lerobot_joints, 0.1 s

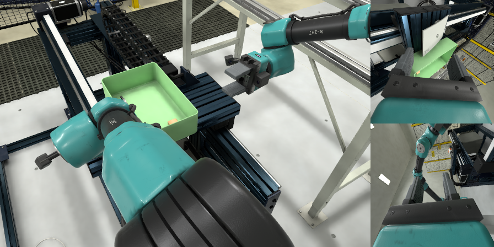R joints 5 55 63 74 86 -28, 737 -106 223, 0 100 7, 0 7 -100, 44. L joints -2 51 72 -5 16 -107, 870 240 143, 66 -26 -71, 70 -15 70, 76. Camera 347 358 695, 54 -43 -72, -63 -78 0
{"right_j1.pos": 4.5, "right_j2.pos": 55.0, "right_j3.pos": 63.3, "right_j4.pos": 73.6, "right_j5.pos": 86.1, "right_j6.pos": -28.3, "right_grip.pos": 47, "left_j1.pos": -1.7, "left_j2.pos": 51.3, "left_j3.pos": 72.3, "left_j4.pos": -4.8, "left_j5.pos": 15.5, "left_j6.pos": -106.6, "left_grip.pos": 81}

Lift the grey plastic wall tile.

{"right_j1.pos": 4.5, "right_j2.pos": 55.0, "right_j3.pos": 63.3, "right_j4.pos": 73.6, "right_j5.pos": 86.1, "right_j6.pos": -28.3, "right_grip.pos": 47, "left_j1.pos": -1.4, "left_j2.pos": 52.9, "left_j3.pos": 71.7, "left_j4.pos": -3.0, "left_j5.pos": 11.2, "left_j6.pos": -116.8, "left_grip.pos": 81}
